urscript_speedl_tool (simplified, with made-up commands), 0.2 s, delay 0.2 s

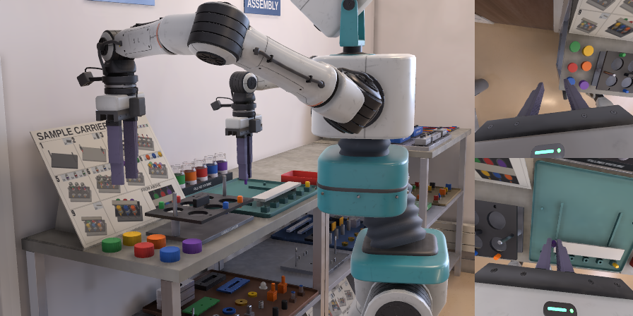R 16 349 1733, 1 100 0, 51 -1 86, 12. L -232 248 1240, 0 100 0, 27 0 96, 53. Base. Camera 446, 0 17 99, 100 2 0

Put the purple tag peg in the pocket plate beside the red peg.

right: speedl(in_tool([0.088, -0.212, -0.019, 0.00, 0.00, 0.00]), a=5)
right: rq_move(254)
left: speedl(in_tool([0.000, 0.000, 0.000, 0.00, 0.00, 0.00]), a=5)
left: rq_move(150)
set_base([0.000, 0.000, 0.00])
